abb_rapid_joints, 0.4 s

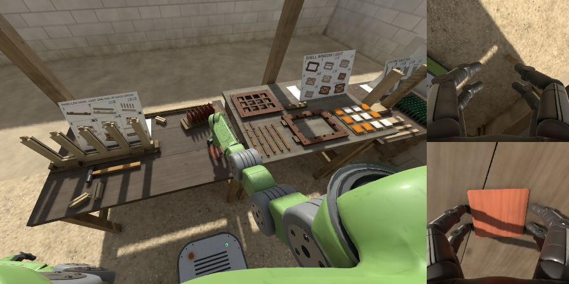R joints -3 27 32 23 150 99 -50, 620 -169 754, 0 0 -100, -92 -39 0, 100, tips 19 -58 146, 18 58 146, -18 58 146, -18 -58 147. L joints 72 19 14 64 146 107 -61, 243 692 755, 5 14 -99, 70 70 13, 50, tips 18 33 147, 18 -33 146, -18 -33 146, -18 33 147. Torso joints 700. Base. Head -14 53. Camera 105 -16 1539, 59 -15 -80, -24 -97 0
T_ROB_R: MoveAbsJ [-3.0,27.4,32.0,23.0,149.7,98.6,-50.1], vmax, fine, tool0;
T_ROB_R: g_MoveTo 100.4;
T_ROB_R: Set_thumb [18.5,-58.1,146.1];
T_ROB_R: Set_index [18.4,58.3,146.3];
T_ROB_R: Set_middle [-18.4,58.3,146.4];
T_ROB_R: Set_ring [-18.4,-57.9,146.6];
T_ROB_L: MoveAbsJ [72.0,18.7,13.7,64.5,146.1,106.9,-60.7], vmax, fine, tool0;
T_ROB_L: g_MoveTo 50.0;
T_ROB_L: Set_thumb [18.4,33.0,146.6];
T_ROB_L: Set_index [18.4,-33.0,146.3];
T_ROB_L: Set_middle [-18.4,-32.9,146.4];
T_ROB_L: Set_ring [-18.4,33.1,146.5];
Set_torso [700.5];
Set_base [0.0,0.0,0.0];
Set_head [-14.1,52.6];

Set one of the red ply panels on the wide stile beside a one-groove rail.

T_ROB_R: MoveAbsJ [-2.9,24.3,34.5,24.8,148.8,100.4,-47.0], vmax, fine, tool0;
T_ROB_R: g_MoveTo 86.6;
T_ROB_R: Set_thumb [18.5,-50.6,147.4];
T_ROB_R: Set_index [18.4,48.6,147.6];
T_ROB_R: Set_middle [-18.4,48.8,147.6];
T_ROB_R: Set_ring [-18.4,-49.4,147.8];
T_ROB_L: Set_thumb [18.4,32.9,146.6];
T_ROB_L: Set_index [18.4,-33.1,146.2];
T_ROB_L: Set_middle [-18.4,-33.1,146.3];
T_ROB_L: Set_ring [-18.4,33.5,146.5];
Set_base [0.0,-0.1,0.0];
